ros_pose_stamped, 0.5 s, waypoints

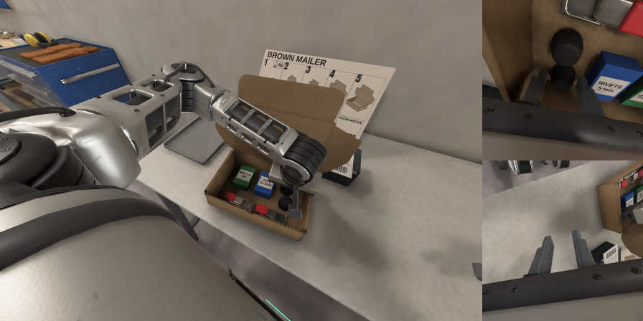R 330 -225 1011, -2 49 -87, -5 87 49, 30. L 394 86 882, 33 7 -94, -22 98 0, 45. Base. Head 36 48. Camera 104 46 1286, 54 39 -74, 59 -81 0
right_pose: {position: {x: 0.3296, y: -0.2251, z: 1.0105}, orientation: {x: 0.027, y: -0.966, z: -0.256, w: 0.005}}
right_gripper: {position: 0.0301}
left_pose: {position: {x: 0.3937, y: 0.0861, z: 0.8820}, orientation: {x: -0.110, y: 0.979, z: 0.017, w: 0.171}}
left_gripper: {position: 0.0451}
base: {forward: 0.0000, left: 0.0000, turn_left: 0.000}
head: {pan: 0.628, tilt: 0.837}

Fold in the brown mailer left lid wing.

right_pose: {position: {x: 0.3295, y: -0.2254, z: 1.0106}, orientation: {x: 0.027, y: -0.966, z: -0.256, w: 0.005}}
left_pose: {position: {x: 0.3841, y: 0.0903, z: 0.9312}, orientation: {x: -0.116, y: 0.983, z: 0.012, w: 0.140}}
left_gripper: {position: 0.0421}
head: {pan: 0.631, tilt: 0.836}
